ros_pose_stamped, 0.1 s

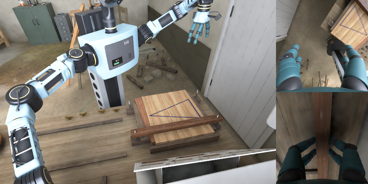R 440 -583 32, 1 -1 -100, 80 -60 1, 25, tips 18 -19 130, 19 22 131, -19 22 131, -19 -20 130. L 389 336 372, 0 0 -100, 0 -100 0, 112, tips 19 66 131, 19 -66 131, -19 -66 131, -19 66 131. Base. Camera 767 -482 676, -58 52 -62, 70 71 -6
right_pose: {position: {x: 0.4398, y: -0.5835, z: 0.0316}, orientation: {x: 0.895, y: 0.446, z: 0.004, w: 0.005}}
right_gripper: {position: 0.0249}
right_thumb: {thumb_x: 0.0185, thumb_y: -0.0195, thumb_z: 0.1302}
right_index: {index_x: 0.0186, index_y: 0.0217, index_z: 0.1310}
right_middle: {middle_x: -0.0186, middle_y: 0.0216, middle_z: 0.1308}
right_ring: {ring_x: -0.0186, ring_y: -0.0197, ring_z: 0.1304}
left_pose: {position: {x: 0.3892, y: 0.3360, z: 0.3718}, orientation: {x: 1.000, y: 0.000, z: -0.001, w: 0.000}}
left_gripper: {position: 0.1117}
left_thumb: {thumb_x: 0.0186, thumb_y: 0.0661, thumb_z: 0.1310}
left_index: {index_x: 0.0186, index_y: -0.0661, index_z: 0.1310}
left_middle: {middle_x: -0.0186, middle_y: -0.0661, middle_z: 0.1310}
left_ring: {ring_x: -0.0186, ring_y: 0.0661, ring_z: 0.1310}
base: {forward: 0.0000, left: 0.0000, turn_left: 0.000}

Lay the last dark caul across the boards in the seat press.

right_pose: {position: {x: 0.4398, y: -0.5825, z: 0.0488}, orientation: {x: 0.895, y: 0.446, z: 0.004, w: 0.005}}
right_gripper: {position: 0.0102}
right_thumb: {thumb_x: 0.0184, thumb_y: 0.0074, thumb_z: 0.1163}
right_index: {index_x: 0.0186, index_y: -0.0194, index_z: 0.1055}
right_middle: {middle_x: -0.0186, middle_y: -0.0196, middle_z: 0.1059}
right_ring: {ring_x: -0.0186, ring_y: 0.0190, ring_z: 0.1064}
left_pose: {position: {x: 0.3890, y: 0.3361, z: 0.3719}, orientation: {x: 1.000, y: 0.000, z: -0.001, w: 0.000}}
base: {forward: 0.0002, left: 0.0000, turn_left: 0.000}
